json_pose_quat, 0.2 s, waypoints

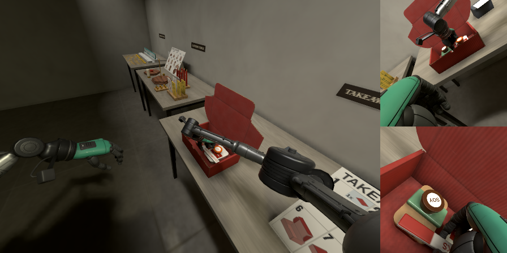R 595 -130 825, 0 0 -100, 46 -89 0, 8, tips 15 30 124, 16 62 125, 7 44 66, -10 41 58, -21 41 53. L 438 245 943, 10 -14 -99, -56 81 -17, 21, tips 15 -29 124, 21 -65 125, 4 -65 125, -13 -65 121, -27 -67 109. Base. Head -5 35. Camera 119 -8 1365, 77 -7 -63, -9 -100 1
{"right": {"position": [0.595, -0.130, 0.825], "rotation": [0.001, -0.972, -0.235, -0.001], "gripper": 0.008, "thumb": [0.015, 0.030, 0.124], "index": [0.016, 0.062, 0.125], "middle": [0.007, 0.044, 0.066], "ring": [-0.010, 0.041, 0.058], "little": [-0.021, 0.041, 0.053]}, "left": {"position": [0.438, 0.245, 0.943], "rotation": [0.027, -0.294, 0.952, -0.081], "gripper": 0.021, "thumb": [0.015, -0.029, 0.124], "index": [0.021, -0.065, 0.125], "middle": [0.004, -0.065, 0.125], "ring": [-0.013, -0.065, 0.121], "little": [-0.027, -0.067, 0.109]}, "base": [0.000, 0.000, 0.000], "head": [-0.086, 0.612]}

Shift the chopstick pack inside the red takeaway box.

{"right": {"position": [0.599, -0.128, 0.827], "gripper": 0.000, "thumb": [0.016, 0.040, 0.121], "index": [0.017, 0.053, 0.122], "middle": [0.007, 0.044, 0.064], "ring": [-0.010, 0.042, 0.057], "little": [-0.021, 0.041, 0.052]}}
